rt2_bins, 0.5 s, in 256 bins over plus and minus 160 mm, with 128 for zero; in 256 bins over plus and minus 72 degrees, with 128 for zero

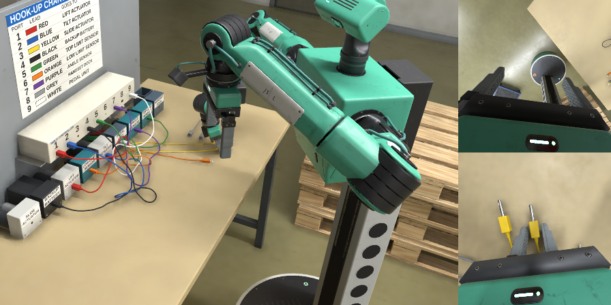R 259 -491 816, -34 4 -94, 10 100 0, 26. L 505 318 1404, 0 0 -100, 0 -100 0, 110. Base. Camera 753 1182 1968, -25 -79 -56, -96 25 8

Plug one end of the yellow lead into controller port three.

0 128 128 140 128 128 128 255 128 128 128 128 128 128 0 128 128 128
